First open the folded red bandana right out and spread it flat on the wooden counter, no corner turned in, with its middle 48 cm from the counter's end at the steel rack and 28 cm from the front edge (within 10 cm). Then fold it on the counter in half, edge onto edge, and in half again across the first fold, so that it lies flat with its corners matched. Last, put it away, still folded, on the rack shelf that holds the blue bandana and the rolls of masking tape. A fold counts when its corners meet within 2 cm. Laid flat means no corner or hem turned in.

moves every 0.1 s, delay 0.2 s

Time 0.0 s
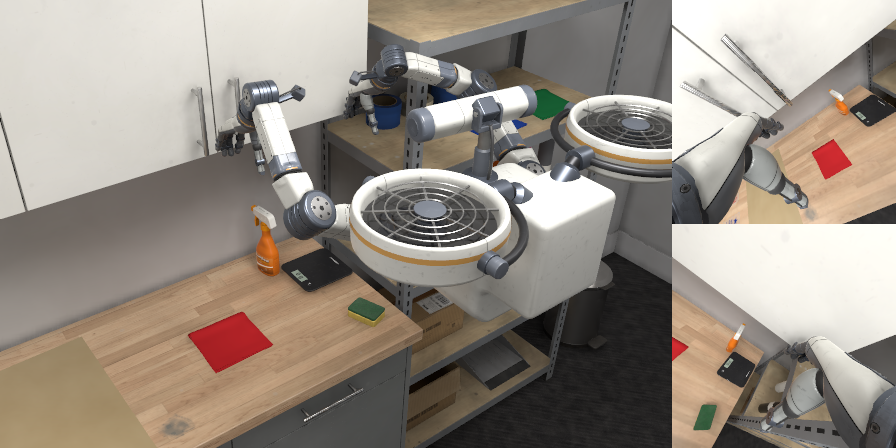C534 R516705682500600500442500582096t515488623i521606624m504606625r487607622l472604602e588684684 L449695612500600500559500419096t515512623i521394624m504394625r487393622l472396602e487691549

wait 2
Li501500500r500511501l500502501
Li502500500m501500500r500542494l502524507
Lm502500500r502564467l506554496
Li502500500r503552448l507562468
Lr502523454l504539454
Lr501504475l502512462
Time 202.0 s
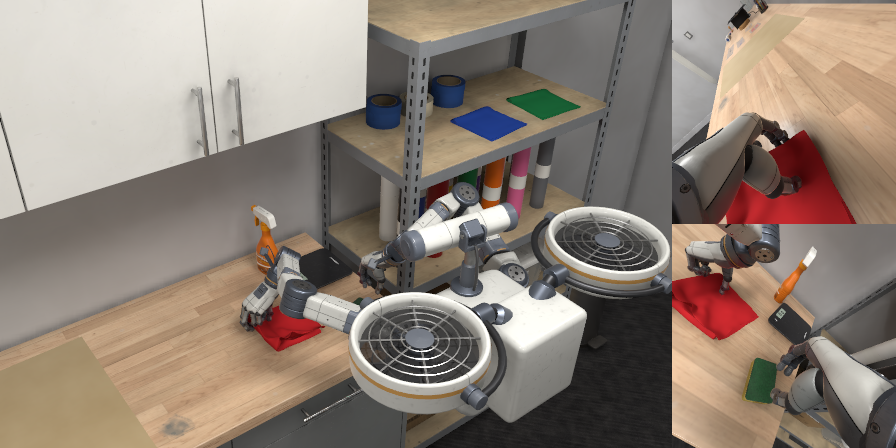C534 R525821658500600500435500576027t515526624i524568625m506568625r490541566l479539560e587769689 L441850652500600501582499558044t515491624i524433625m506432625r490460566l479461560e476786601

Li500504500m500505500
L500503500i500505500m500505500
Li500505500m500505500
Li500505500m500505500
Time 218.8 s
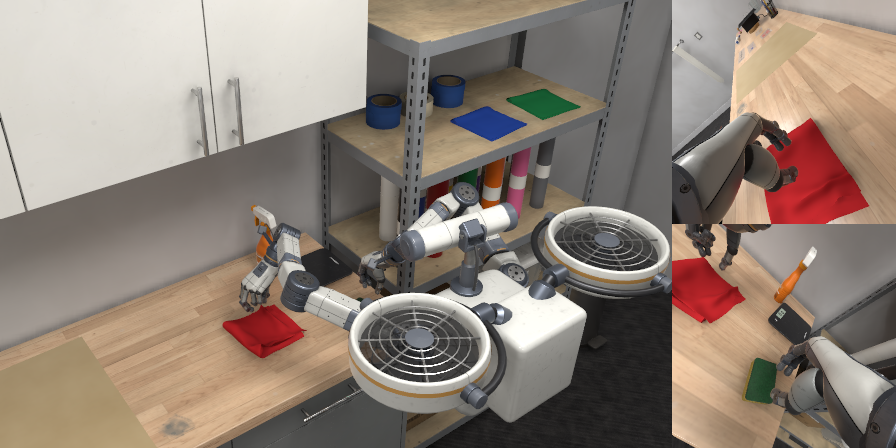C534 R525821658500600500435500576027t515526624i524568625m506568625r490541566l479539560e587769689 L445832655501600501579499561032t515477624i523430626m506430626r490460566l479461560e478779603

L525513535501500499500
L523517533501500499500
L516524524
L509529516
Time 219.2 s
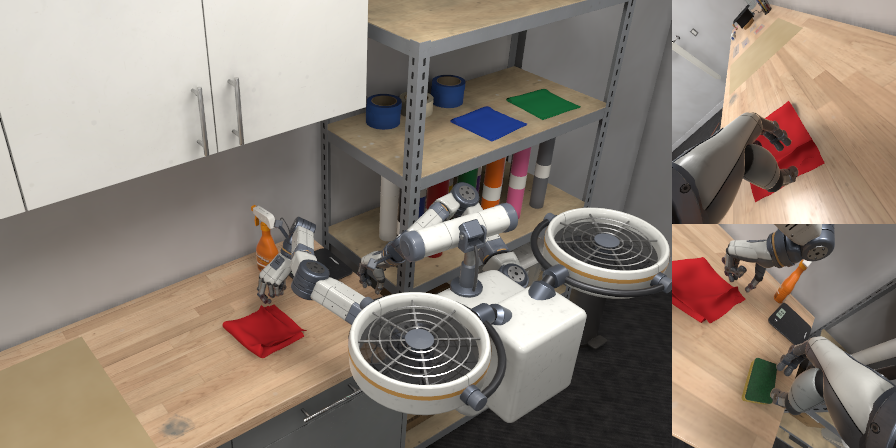C534 R525821658500600500435500576027t515526624i524568625m506568625r490541566l479539560e587769689 L456838670502600502579497561032t515477624i523430626m506430626r490460566l479461560e484783617

L503524508
L501516504
L501508502
hold
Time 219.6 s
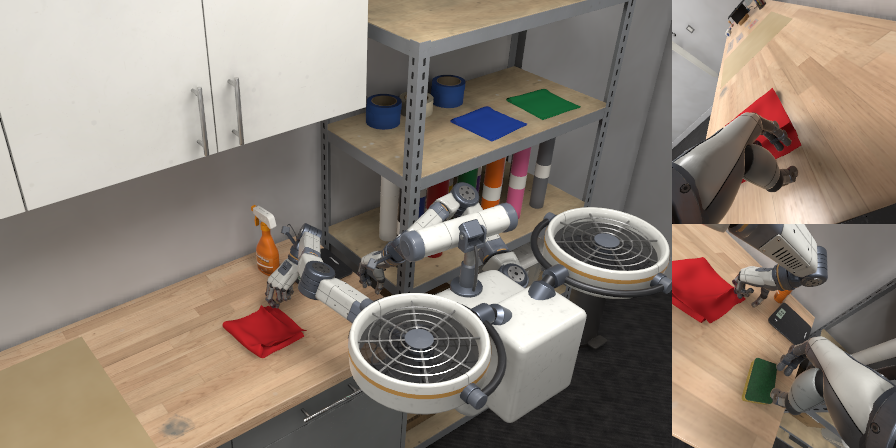C534 R525821658500600500435500576027t515526624i524568625m506568625r490541566l479539560e587769689 L458848675502600502579497561032t515477624i523430626m506430626r490460566l479461560e487789622

hold
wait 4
L500501500
L500502500
L500503500
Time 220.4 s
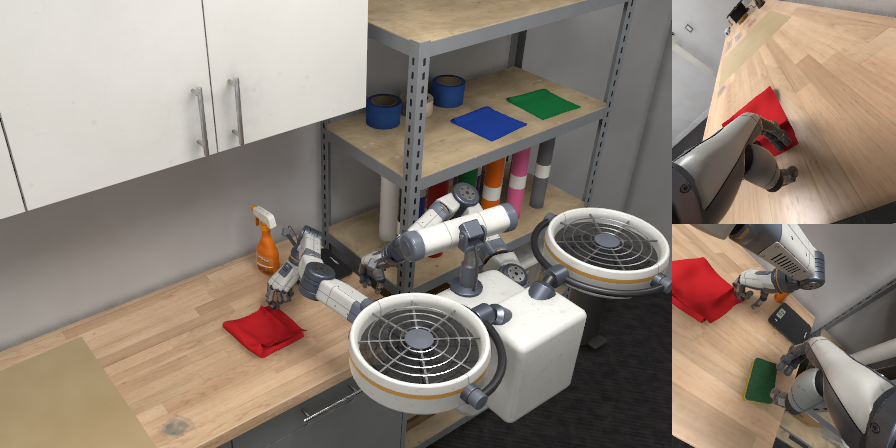C534 R525821658500600500435500576027t515526624i524568625m506568625r490541566l479539560e587769689 L458849675502600502579497561032t515477624i523430626m506430626r490460566l479461560e487789622

L500502500
L500502500
L500502500
L500502500
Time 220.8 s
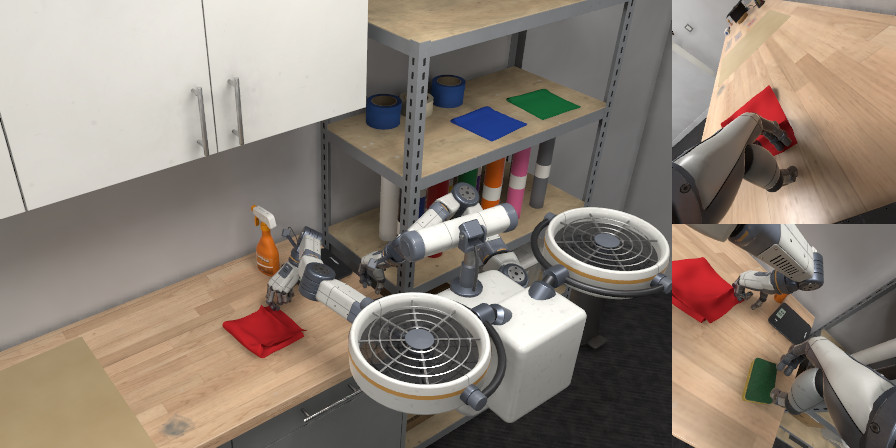C534 R525821658500600500435500576027t515526624i524568625m506568625r490541566l479539560e587769689 L458850675502600502579497561032t515477624i523430626m506430626r490460566l479461560e487790622

L499503499i501500500
L498503498
L497502497i501500500
L496502497m501499500
L495502497
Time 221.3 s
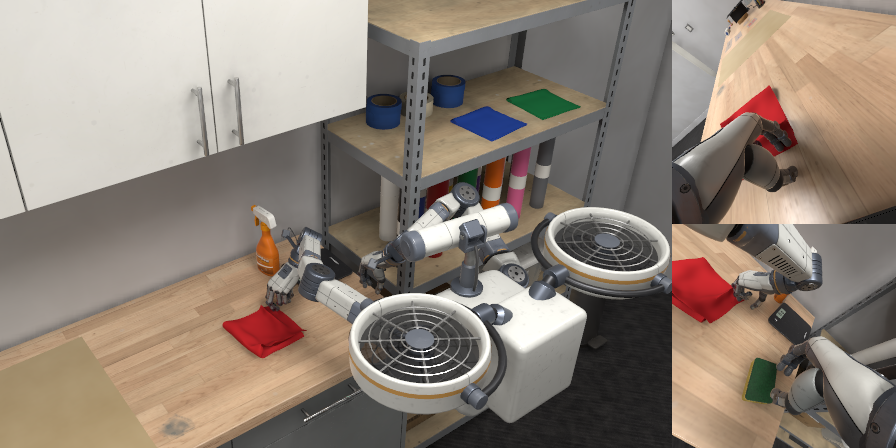C534 R525821658500600500435500576027t515526624i524568625m506568625r490541566l479539560e587769689 L458850674502600502579497561031t515477624i524431625m506431625r490460566l479461560e486790622

L496502498i500498500
L497502498m500498500
L498502498
Li500497501
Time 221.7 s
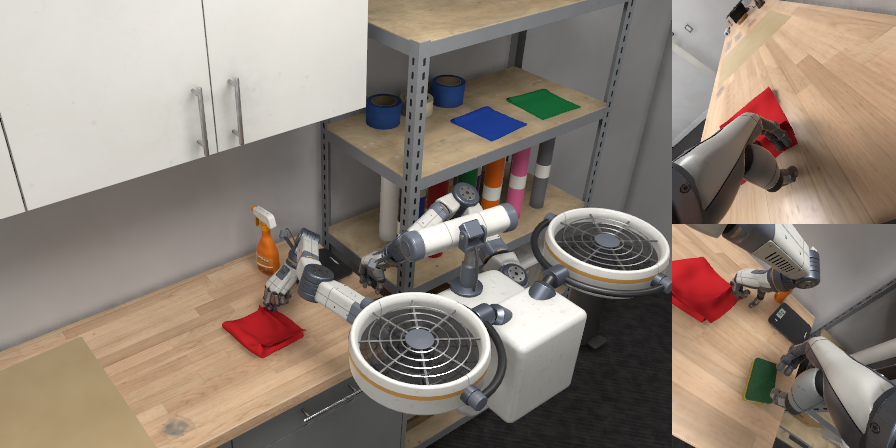C534 R525821658500600500435500576027t515526624i524568625m506568625r490541566l479539560e587769689 L456850673502600502579497561031t515477624i524431625m507431625r490460566l479461560e486790621

hold
Lm500499501
Lm500500501
Li500497500
L500498500
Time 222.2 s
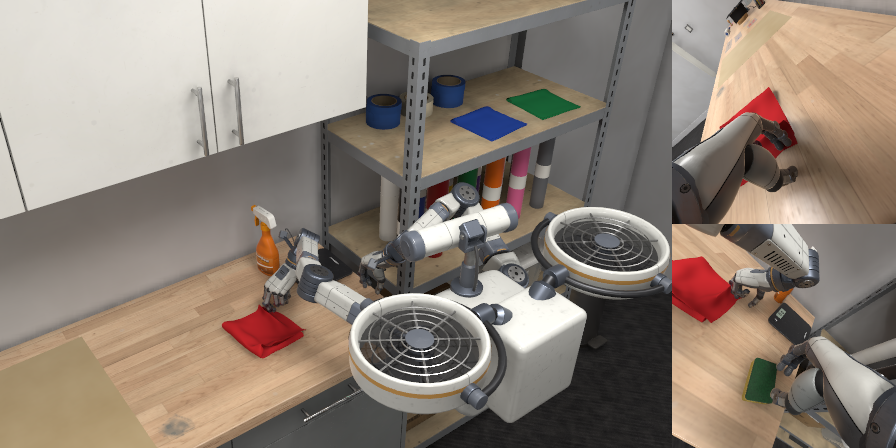C534 R525821658500600500435500576027t515526624i524568625m506568625r490541566l479539560e587769689 L456850673502600502579497561032t515477624i524431625m507430625r490460566l479461560e485790621

L500491500
L500481499i500500501
L500474496i500502500
L497475490
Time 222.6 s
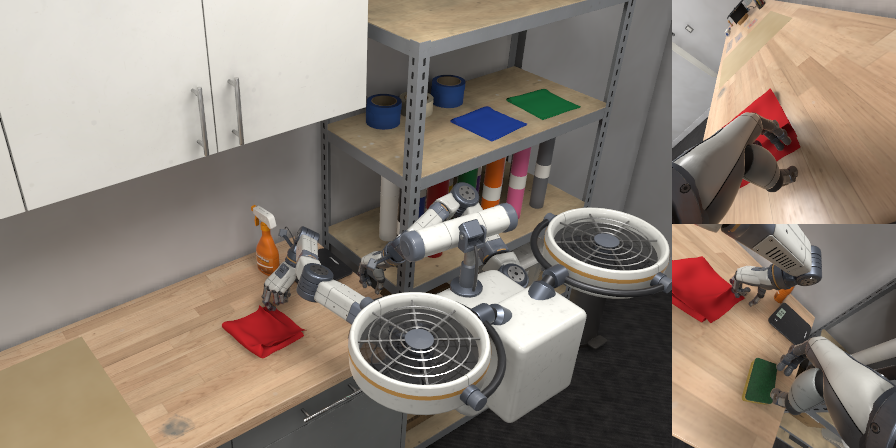C534 R525821658500600500435500576027t515526624i524568625m506568625r490541566l479539560e587769689 L456846673502600502579497561033t515477624i524428626m507429626r490460566l479461560e485788620

L493479482
L490483475499500501500
L489487471
L487489469499500501500e488490470
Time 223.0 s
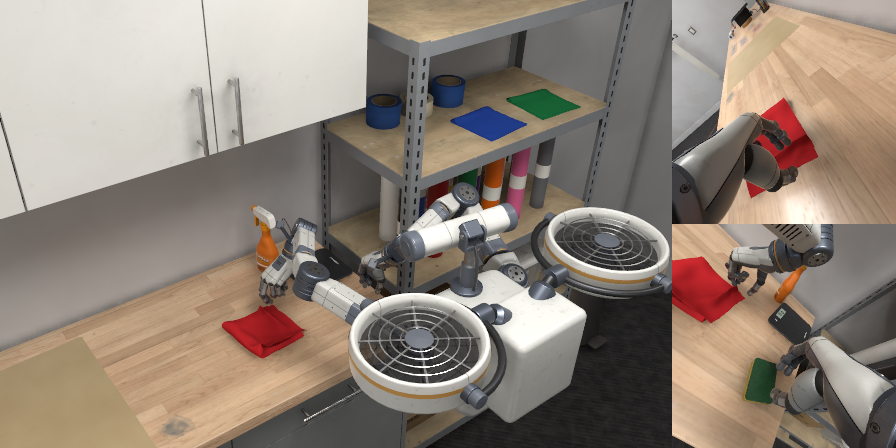C534 R525821658500600500435500576027t515526624i524568625m506568625r490541566l479539560e587769689 L453836666501600502579498561032t515477624i524430625m507429626r490460566l479461560e482783613

L487488468499500501500e490490470
L489489472e492493474
L491492478
L495496488499500500500
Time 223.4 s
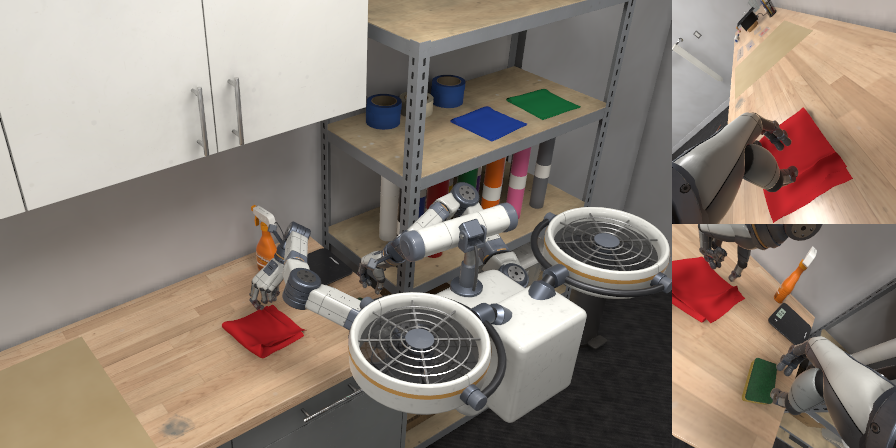C534 R525821658500600500435500576027t515526624i524568625m506568625r490541566l479539560e587769689 L448831653500600501579499561032t515477624i524430625m507429626r490460566l479461560e477779600

L498499495
hold
hold
L493504504
L484510509
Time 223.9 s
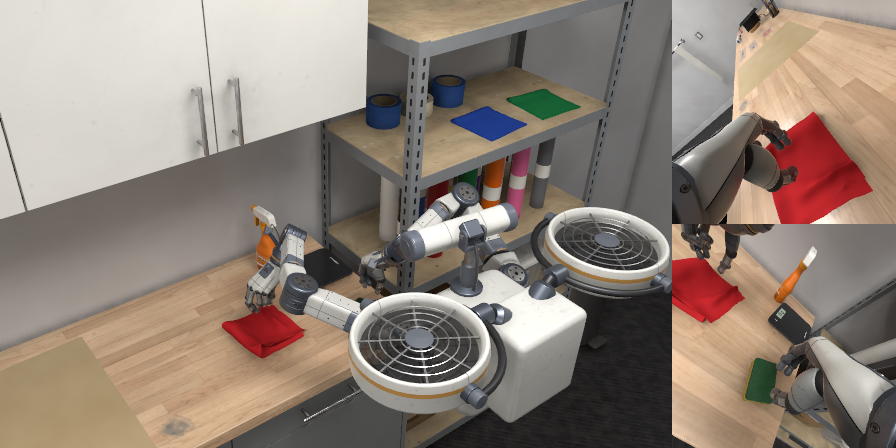C534 R525821658500600500435500576027t515526624i524568625m506568625r490541566l479539560e587769689 L447830649500600500579500561032t515477624i524430625m507429626r490460566l479461560e476779597

L476516514
L472521518
L479527518
L491531517
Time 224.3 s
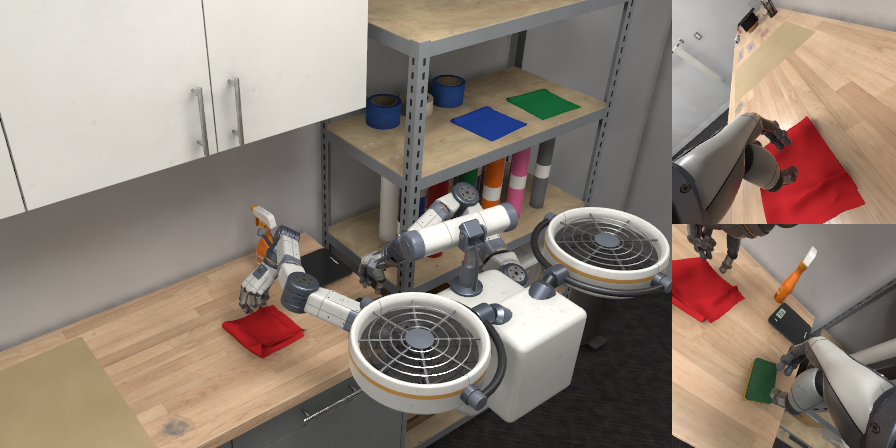C534 R525821658500600500435500576027t515526624i524568625m506568625r490541566l479539560e587769689 L439835654501600500579500561032t515477624i524430625m507429626r490460566l479461560e478783605

L504526516
L514519516
L520509517e508500513
L523503518e509498514
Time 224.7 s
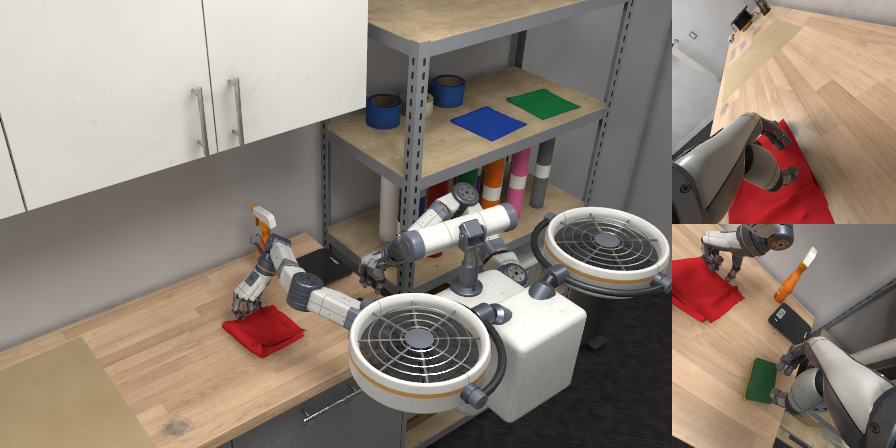C534 R525821658500600500435500576027t515526624i524568625m506568625r490541566l479539560e587769689 L437847661500600500579500561032t515477624i524430625m507429626r490460566l479461560e480790613

L524500518
L524501517
L524500517
L522498516
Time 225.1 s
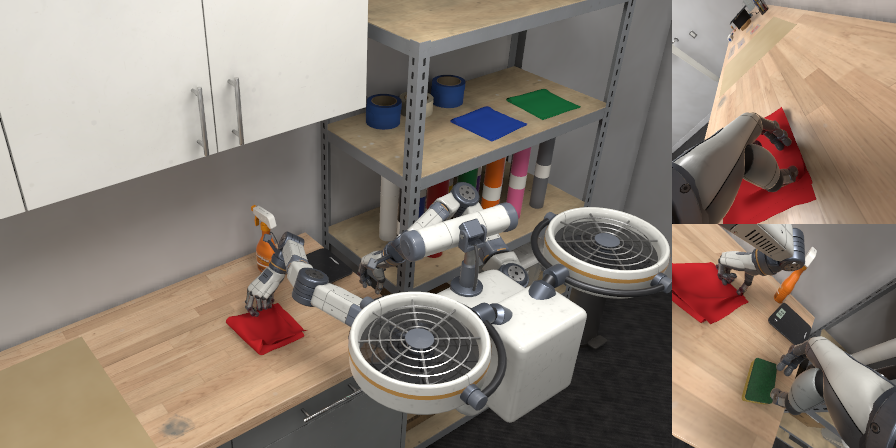C534 R525821658500600500435500576027t515526624i524568625m506568625r490541566l479539560e587769689 L446849668500600500579500561032t515477624i524430625m507429626r490460566l479461560e484790619

L517492513500500500500
L512484508
L506476501
L500472494
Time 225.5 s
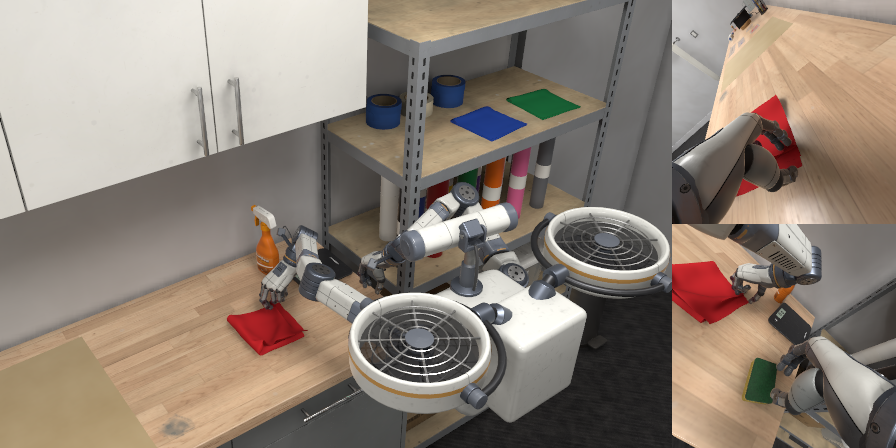C534 R525821658500600500435500576027t515526624i524568625m506568625r490541566l479539560e587769689 L455846675500600500579500561032t515477624i524430625m507429626r490460566l479461560e488789623

L492475484
L486482474e485486474
L482488468e484486468
L481490465
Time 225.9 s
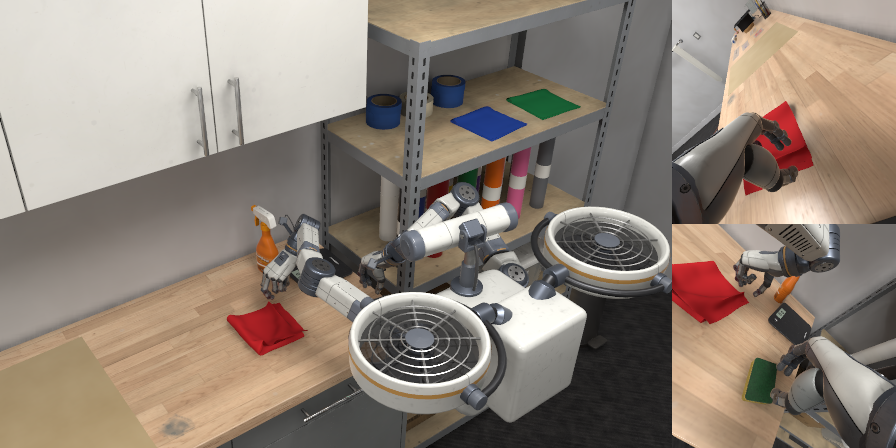C534 R525821658500600500435500576027t515526624i524568625m506568625r490541566l479539560e587769689 L454835670500600500579500561032t515477624i524430625m507429626r490460566l479461560e484782616

L480490463
L480491463
L483493469
L488494478
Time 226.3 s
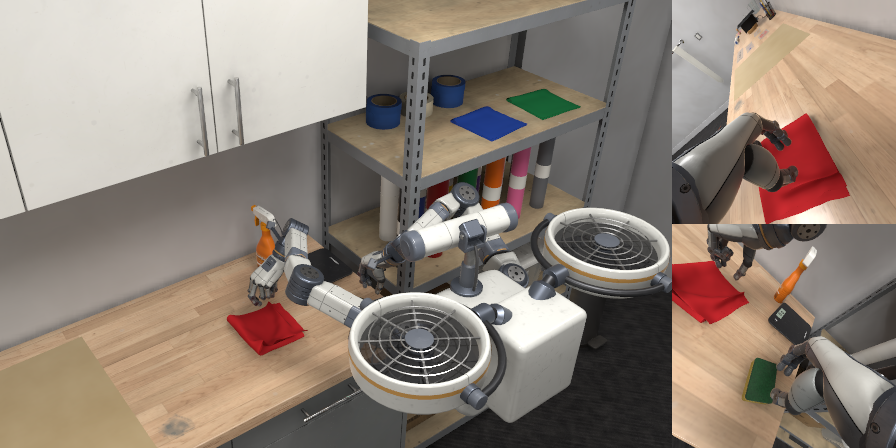C534 R525821658500600500435500576027t515526624i524568625m506568625r490541566l479539560e587769689 L445831655500600501579500561032t515477624i524430625m507429626r490460566l479461560e477779601

L493496488
hold
hold
hold
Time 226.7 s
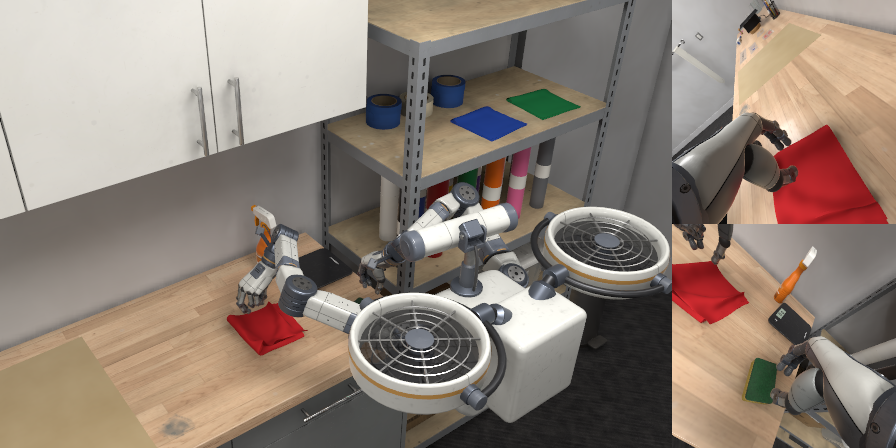C534 R525821658500600500435500576027t515526624i524568625m506568625r490541566l479539560e587769689 L441829647500600500579500561032t515477624i524430625m507429626r490460566l479461560e476779595

hold
L497504499t500506500i500494500m500494499
L493508497500501500500t500512500i500488500m500488499
L489511495500502500500
L487514494500503500500i500493500
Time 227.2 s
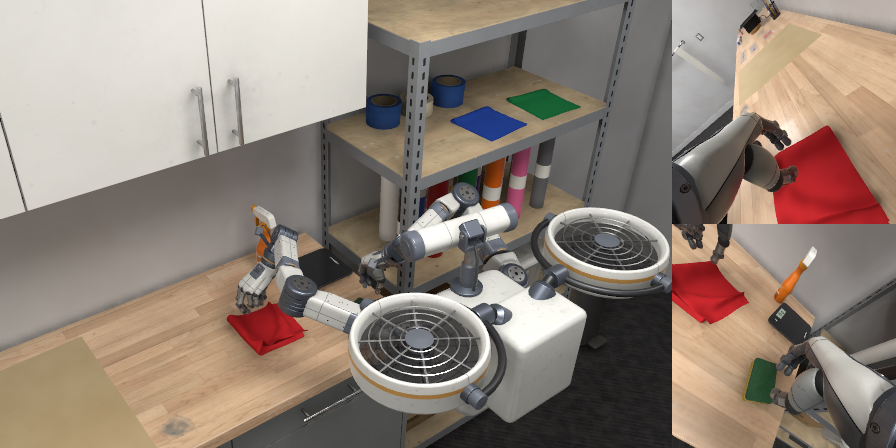C534 R525821658500600500435500576027t515526624i524568625m506568625r490541566l479539560e587769689 L440830646500600500580500561038t515479624i524427625m507427625r490460566l479461560e475780595

L486516494500503500500
L488518495500502500500
L491519496
L494520497e499505498
